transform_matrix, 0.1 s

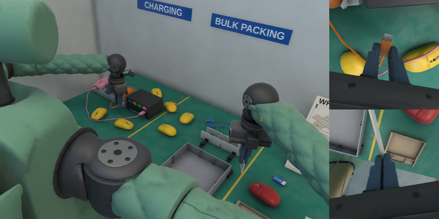R 381 -489 200, 0 0 -100, 21 -98 0, 1. L 680 105 64, 0 0 -100, -57 -82 0, 15. Base. Camera -251 -451 750, 79 27 -55, 35 -93 4
right matrix: 0.978 0.211 0.001 0.381 0.211 -0.978 0.003 -0.489 0.001 -0.003 -1.000 0.200; gripper: 0.001
left matrix: 0.820 -0.572 0.003 0.680 -0.572 -0.820 -0.003 0.105 0.004 0.001 -1.000 0.064; gripper: 0.015
base: 0.000 0.000 0.000

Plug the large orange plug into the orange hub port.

right matrix: 0.978 0.211 0.002 0.381 0.211 -0.978 0.004 -0.489 0.003 -0.003 -1.000 0.200; gripper: 0.000
left matrix: 0.896 -0.444 0.002 0.676 -0.444 -0.896 -0.001 0.079 0.002 0.000 -1.000 0.061; gripper: 0.000
base: 0.000 0.000 -0.001
